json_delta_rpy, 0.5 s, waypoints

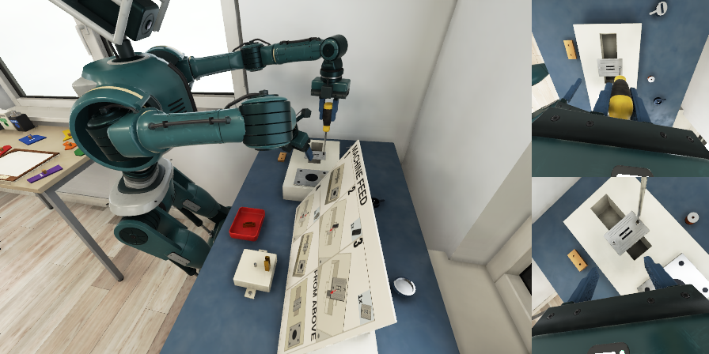R 481 21 100, 37 34 -86, 67 -74 0, 80. L 580 44 219, 0 0 -100, 83 -56 0, 29. Base. Camera 316 -705 577, 4 79 -62, 99 -10 -7

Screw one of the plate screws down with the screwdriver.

{"right": {"position": {"x": 0.5, "y": 0.1, "z": -0.3}}, "left": {"position": {"x": 0.0, "y": -2.1, "z": -3.0}, "rotation": {"roll": 0.0, "pitch": 0.0, "yaw": -65.9}, "grip": 0.00}}
